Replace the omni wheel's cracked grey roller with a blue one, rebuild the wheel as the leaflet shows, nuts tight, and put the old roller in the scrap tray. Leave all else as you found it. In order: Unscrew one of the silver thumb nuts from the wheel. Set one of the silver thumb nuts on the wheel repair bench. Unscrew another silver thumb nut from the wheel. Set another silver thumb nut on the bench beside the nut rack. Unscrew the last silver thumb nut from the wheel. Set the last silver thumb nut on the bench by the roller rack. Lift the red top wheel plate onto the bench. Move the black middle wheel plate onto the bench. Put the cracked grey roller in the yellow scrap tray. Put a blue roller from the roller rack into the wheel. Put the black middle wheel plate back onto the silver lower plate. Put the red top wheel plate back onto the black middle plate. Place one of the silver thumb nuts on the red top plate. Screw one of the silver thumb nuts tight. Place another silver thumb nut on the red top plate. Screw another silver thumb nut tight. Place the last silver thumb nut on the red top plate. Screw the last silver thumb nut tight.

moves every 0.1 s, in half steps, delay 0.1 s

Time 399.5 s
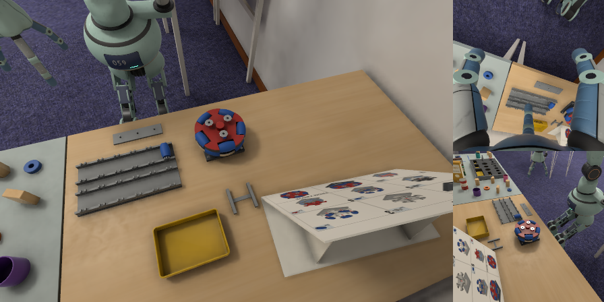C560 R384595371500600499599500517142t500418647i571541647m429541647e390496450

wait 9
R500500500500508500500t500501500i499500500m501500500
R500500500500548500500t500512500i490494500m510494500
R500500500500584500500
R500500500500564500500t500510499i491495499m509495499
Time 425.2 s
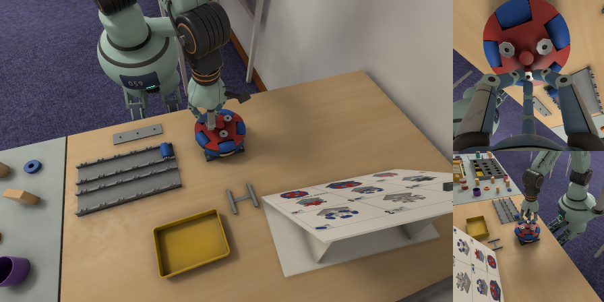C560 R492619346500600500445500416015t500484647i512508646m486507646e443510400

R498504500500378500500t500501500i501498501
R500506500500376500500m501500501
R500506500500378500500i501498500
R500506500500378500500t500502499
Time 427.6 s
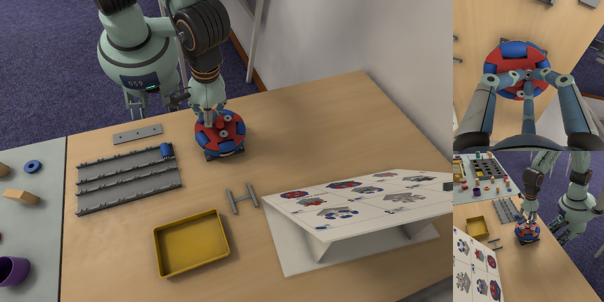C560 R492617346500600500504500600015t500484646i514508646m487508646e442510401

R500500500500620502500t500501500i499500500m500500501
R500500500500620502500t500505498i494497498m505497498
R500500500500622502500t500501500i499500500m501500500
R500500500500622500500i500500501
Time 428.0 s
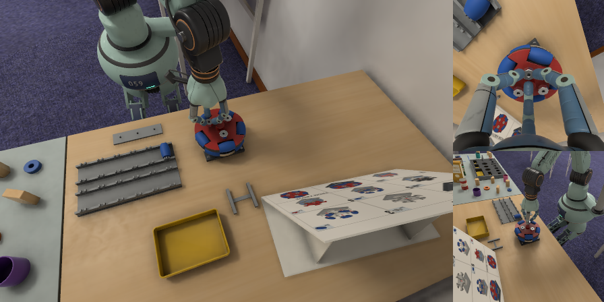C560 R492617346500600500581500559014t500485646i513508646m487508646e442510401

R500500500498622500500i502501501m499501501
R500500500499620502500
R500500500500618500500
R500500500500620500500
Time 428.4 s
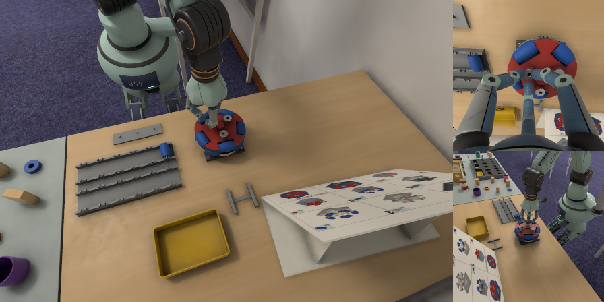C560 R492617346500600500596500473014t500485647i513508647m487508647e442509401

R500500500500622500500
R500500500500620500500
R500500500500620500500
R500500500500620502500
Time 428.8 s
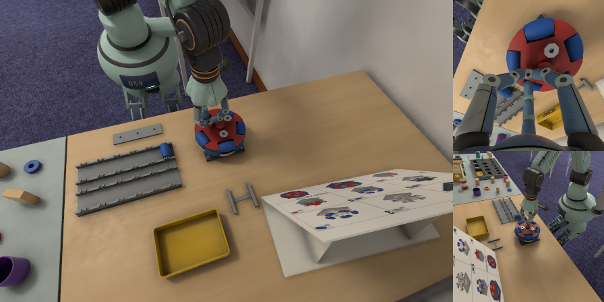C560 R492617346500600500528500404014t500485647i513508647m487508647e442509401

R500500500500620502500
R500500500498618500500
R500500500498620500500
R500500500500622500500
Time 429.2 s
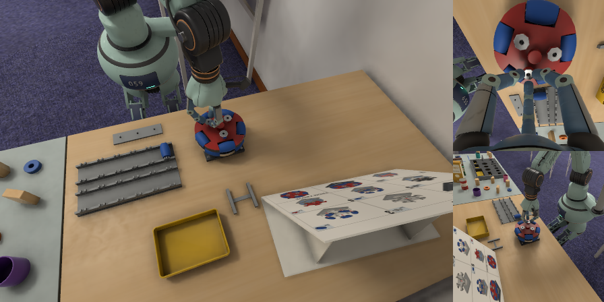C560 R492617346500600500452500412014t500485647i513508647m487508647e442509401

R500500500500620500500
R500500500500620502500
R500500500500618502500
R500500500498620500500
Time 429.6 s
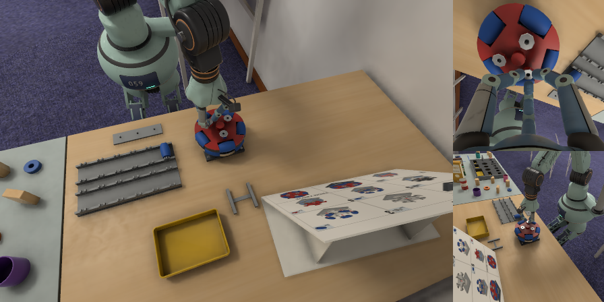C560 R492617346500600500401500483014t500485647i513508647m487508647e442510401

R500500500498612500500
R500500500500572500500
hold
hold
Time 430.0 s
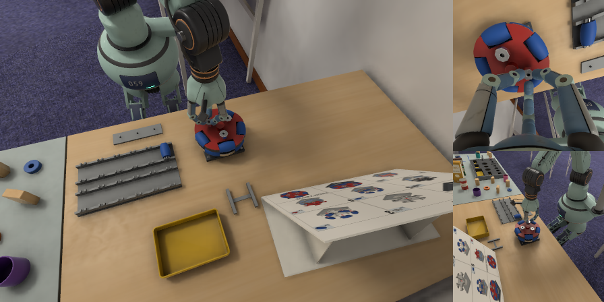C560 R492617346501600500416500555014t500485647i513508647m487508647e442509401

hold
R500508500
R500514500500492502500
R500512500500450500500
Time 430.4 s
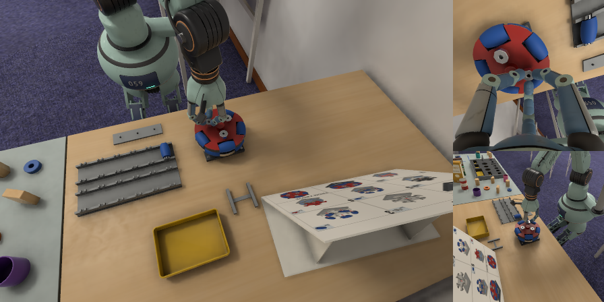C560 R492618346500600500417500555014t500485647i513508647m487508647e442510401

R500506500500406500500
R500504500500384500500
R500504500500376500500t500501500
R500504500501378498500i500499500
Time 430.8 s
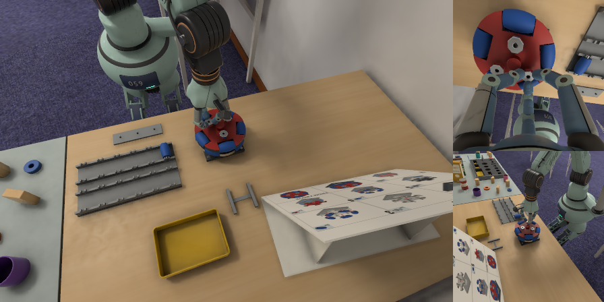C560 R492619346500600500400500491015t500484647i513508646m487507646e443510400

R500506500501378498500
R500506500500380500500i501498500
R500504500500378500500
R500504500500378500500
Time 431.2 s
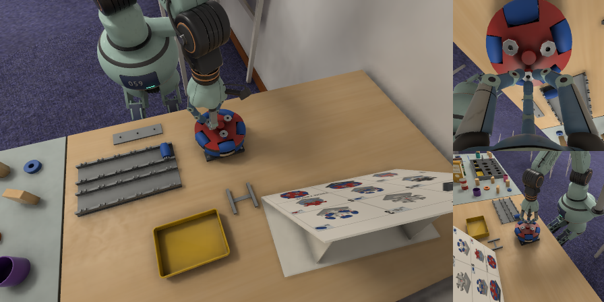C560 R492619346500600500445500416015t500484647i513508646m487507647e443510400

R498504500502378500500
R498504500502376500500t500502499m501501500
R500504500500378500500i499499500
R500504500500380498500
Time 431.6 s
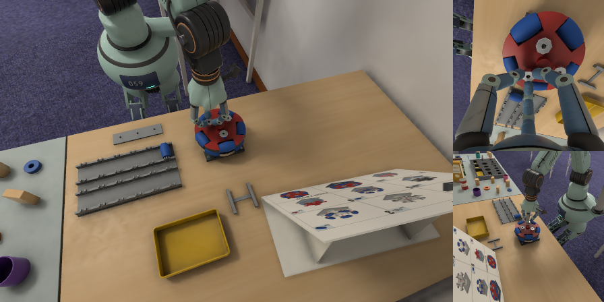C560 R492619346500600500532500405015t500485647i514507647m487508647e443510400

R500504500502378500500
R500504498500376500500
R500504498500378500500i498499500
R500504500500378500500
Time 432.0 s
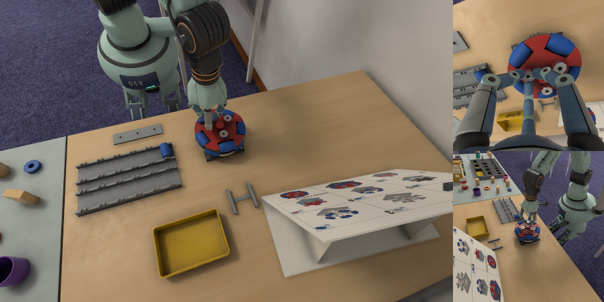C560 R492619346500600500597500477015t500485647i514507647m487508647e443510401

R500504500502380500500m501499500
R500504500502378500500
R500504498500376498500
R500504500500376498500i498500499
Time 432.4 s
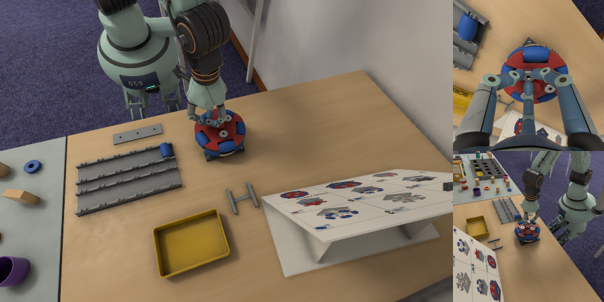C560 R492619346500600500585500553015t500485647i514507647m486508647e443510400

R500504500500380500500
R500504500500378500500m502499499
R500504500500380500500i498499499
R500504500500378500500m503498499
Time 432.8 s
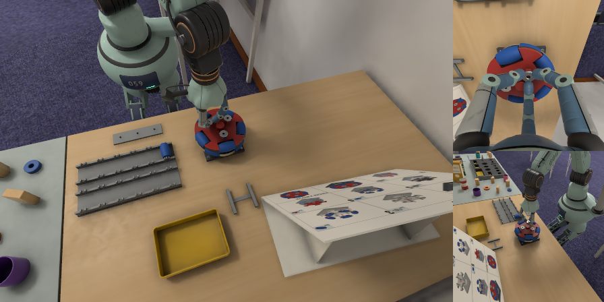C560 R492619346500600500512500599015t500485647i513508647m486508647e443510401

R500502500500386500500t500496500i504502499m497502499
R500496500500426500500t500492500i507504499m495503499
R500490500500474500500t500491499i508504499m494504499
R500492500500508500500t500495500i505503500
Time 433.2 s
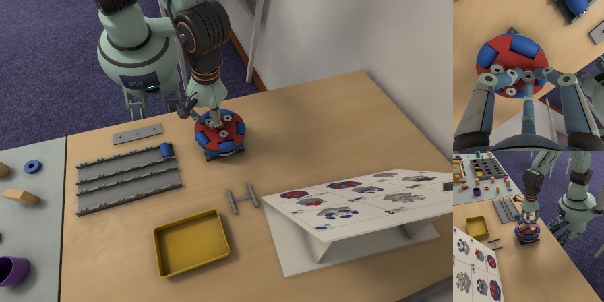C560 R492618346500600500449500586024t500479646i517510646m483510646e443510401

R500496500500524500500i502501501m498501501
R500500500500528500500t500501501
R500502500500528500500
R500512500500518500500
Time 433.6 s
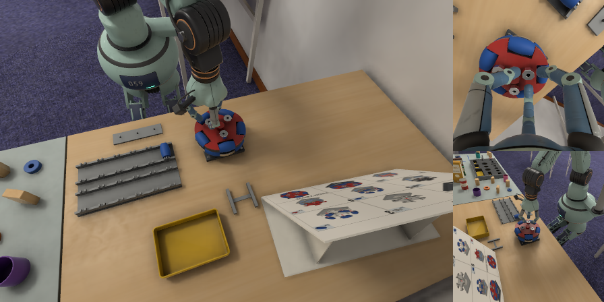C560 R492617346500600500466500594031t500477647i520512646m480512647e442509401

R500522500t500506500i496498500m505497500
R500516500
R500506500t500506500i496498500m505497500
Rt500506500i496497500m505497500
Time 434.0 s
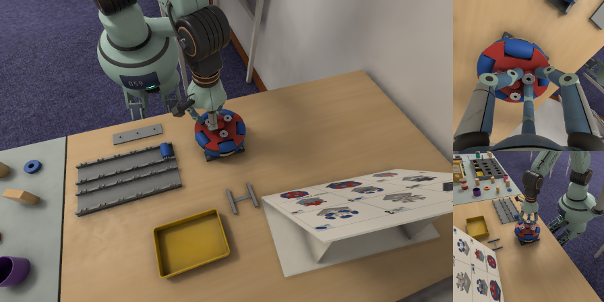C560 R492620346500600500469500595022t500482647i517510647m484510647e443510400

Rt500501499i496497500m501499499
Rt500504498i497498498m505497497
Rt500510495i489494494m513493493
Rt500514494i486492492m516491491
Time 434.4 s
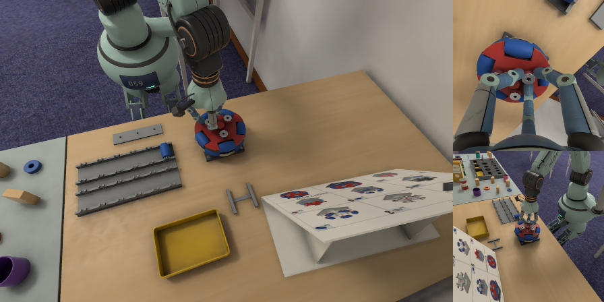C560 R492620346500600500469500595020t500483647i516509647m485509647e443510400

hold
R500494500m515490492
R500488500
R500490500
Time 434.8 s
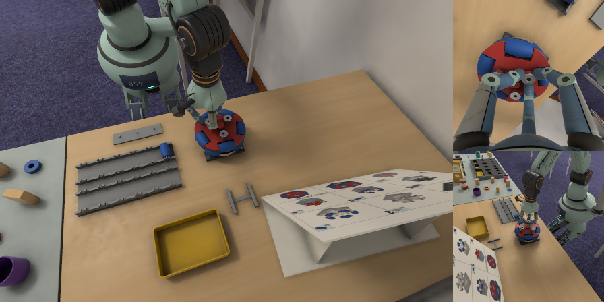C560 R492620346500600500469500595018t500484647i515509646m485509647e443510400

hold
hold
R514482515500538500500
R529466532500578500500
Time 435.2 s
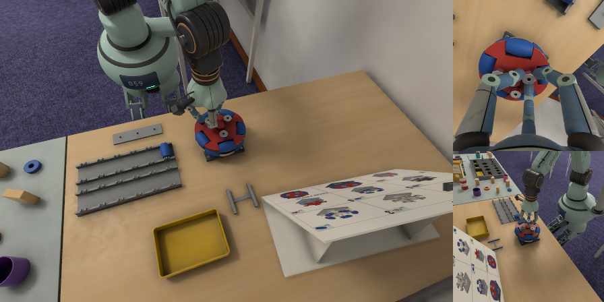C560 R492619347500600500472500596018t500484647i515509646m485509647e443510400

R537470542500598500500i485492492m515489491
R539486542500604500500t500514493i483491490m517488489
R542496543500608502500t500516492i481490489m519487488
R540502544500608502500i481489488m521487487
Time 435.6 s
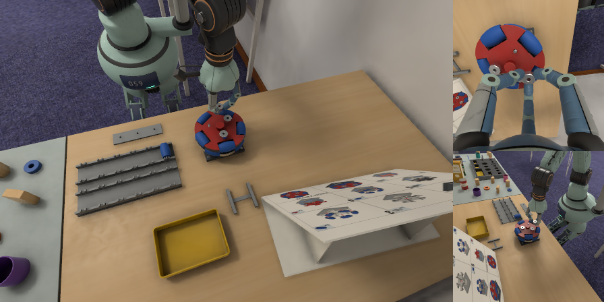C560 R500613355500600499543500590017t500484647i514509646m485509647e443508405

R540506544500608500500i482489489
R540510544500608500500t500516491
R540516544500608500500
R542522543500608500500
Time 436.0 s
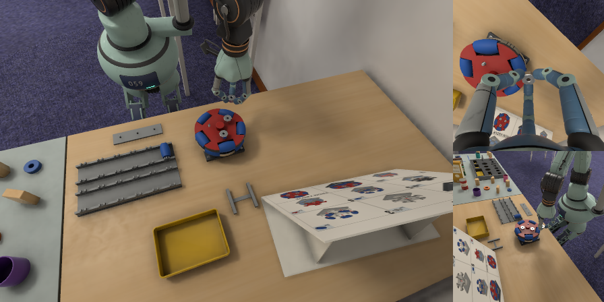C560 R509615365500600499595501531017t500485646i514509646m485509647e447508407

R540530544500610500500
R539538542500608500500
R537554540500604500500
R536568536500594498500
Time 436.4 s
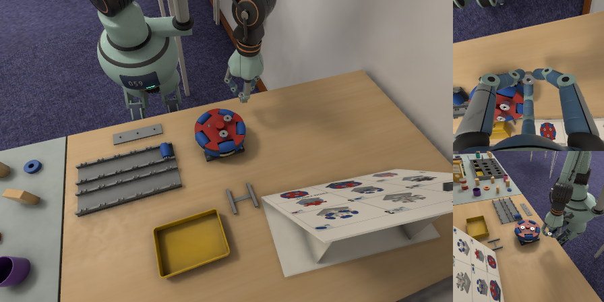C560 R518622374499600500588500453017t500485646i514509646m485509647e454511408

R523576527500566498500
R512572516500538500500
R506550507500518500500
R502522501t500512494i486492492m516490491
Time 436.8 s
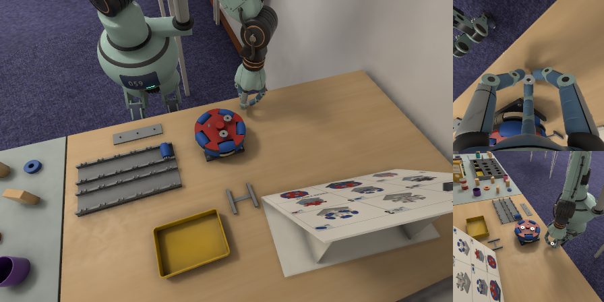C560 R522638379499600500560500420017t500485646i514509646m485509647e464518406

R498508500t500504499i495497498m506496498
Rt500499500i501500500m499500500
Rt500497500i503501500m497502500
Rt500495500i504502500m496503500
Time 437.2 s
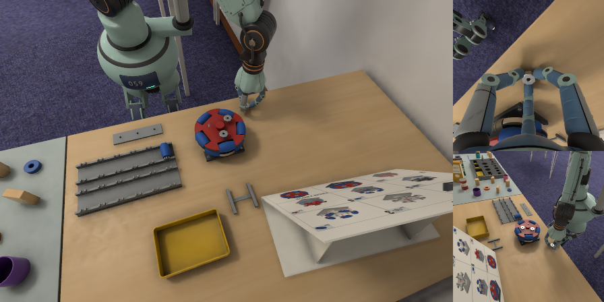C560 R522639380500600500560500420020t500483647i516509646m484509647e464519406

Rt500496500
Rm497501500
Rt500498499
Rt500499500
Rt500499500
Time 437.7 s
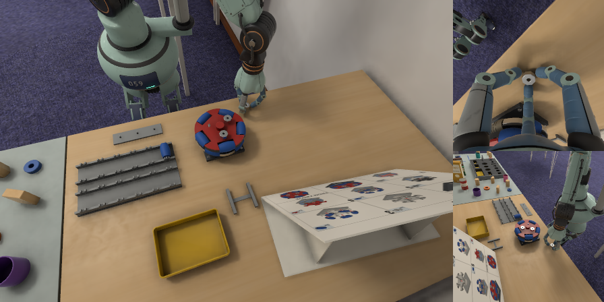C560 R522639380500600500560500420029t500478646i519511646m480511647e464519406

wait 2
R500482500
R500464500500502500500t500505500i497498500m505497499
R500444500500514500500
R499432496500532500500t500505500i497498501m505497500
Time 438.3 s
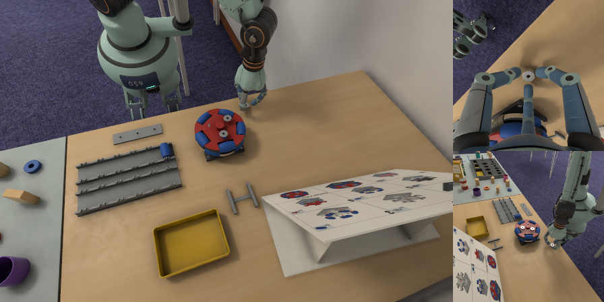C560 R522636379500600500560500420028t500478647i519511646m480511647e462517407

R494430485500560500500t500504500i496498500m504498500
R486436470500588500500t500501500i498499500m501500500
R481450457500602500500t500505498i494497497m506497497
R477464450500604502500t500501500i499500500m501500500
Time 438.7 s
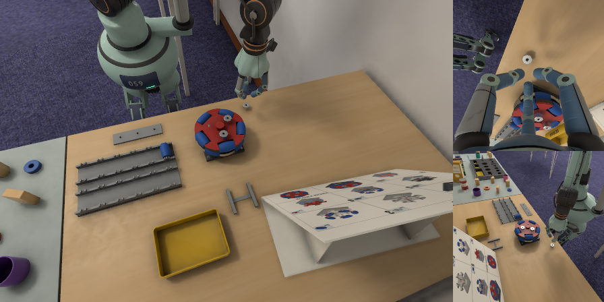C560 R521621376500600500521500402017t500484647i515509647m486508647e456511409

R475474449500602502500t500506498i493496497m507496497
R474480445498602500500t500510495i487492493m513493493
R473486443498604500500t500514493i483490489m517490489
R473488441500604502500t500495502i505503503m494503503
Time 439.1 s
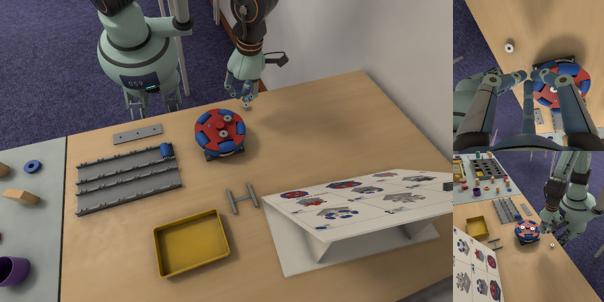C560 R515615365500600500447500416002t500490644i508505643m493504643e452511407

R471492439500604502500
R470496437498604500500t500493503m493504504
R470502437498606500500
R470506437499604502500
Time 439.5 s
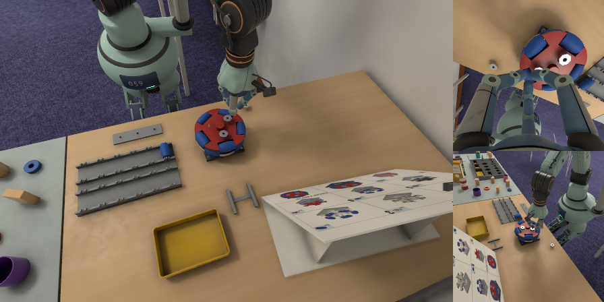C560 R509613352500600500403500478012t500486646i512507646m488507646e450512402

R472516437499600502500
R474524447498588500500
R484518467498556500500
hold
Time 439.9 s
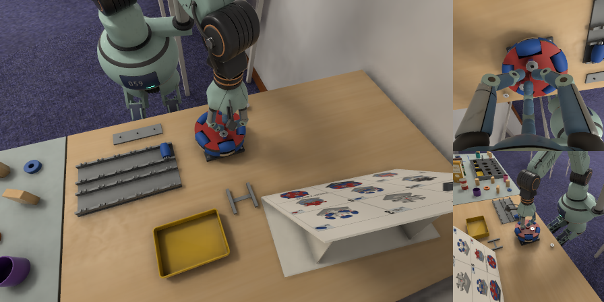C560 R503616338500600500415500553014t500485646i513507646m487507646e449517395

R500500500
hold
R500502500
R500514498
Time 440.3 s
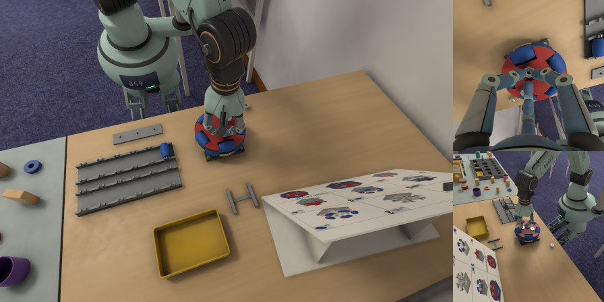C560 R502617337500600500417500556014t500485646i513507646m487507646e449517395

R500526498500492500500
R500520498500450500500
R498508500502406500500
R500508498502384500500
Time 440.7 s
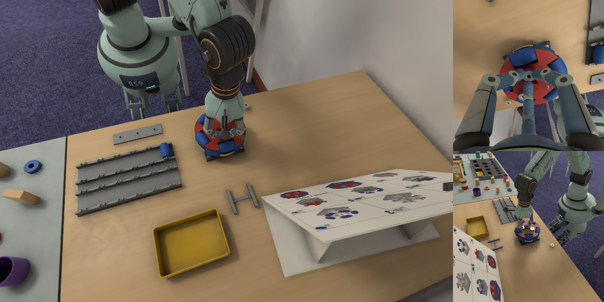C560 R502619337500600500406500533014t500484647i512508646m487506646e450518394

R500506498500380498500t500501500i501499501
R500506500500378498500m501501501
R500506500500376500500
R500506500500378500500i501498501
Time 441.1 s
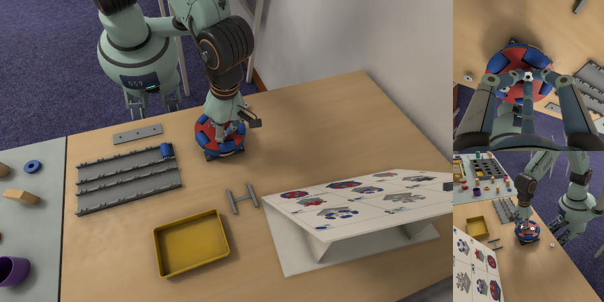C560 R502620337500600500409500458015t500484647i512508646m486507647e450518394

R500506500502378500500t500502500m502501500
R500506500502378500500
R500506500500378500500i501498500
R500506500500378500500
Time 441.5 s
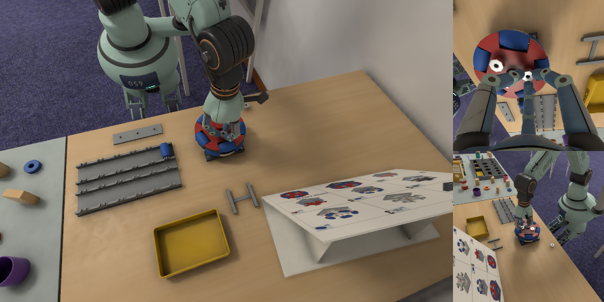C560 R502619337500600500477500403015t500484647i513508647m487508647e450518394

R500506500500378500500t500502499
R500506500502378500500t500502499m501500499
R500506500502376500500
R500506500500378500500t500502499m501499499
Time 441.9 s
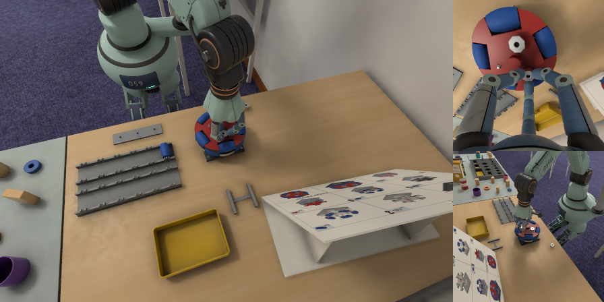C560 R502619337500600500570500428015t500485647i514508647m487509647e450518394

R498506500500378500500
R500506500500378500500i500498499
R500506500500378500500
R500506500500380500500
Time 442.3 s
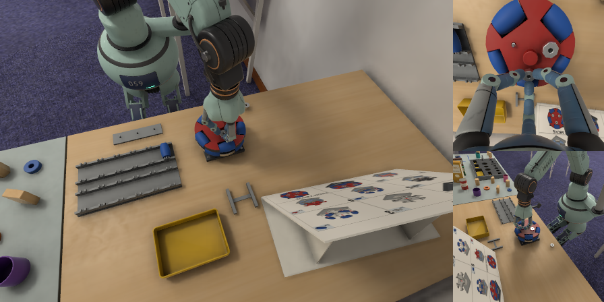C560 R502620337500600500599500511015t500485646i514508647m487509647e450518394

R500506500500380500500i500497500m501498500
R500506500500378500500
R500504500500378500500i499497500m501497500
R500506500502378500500
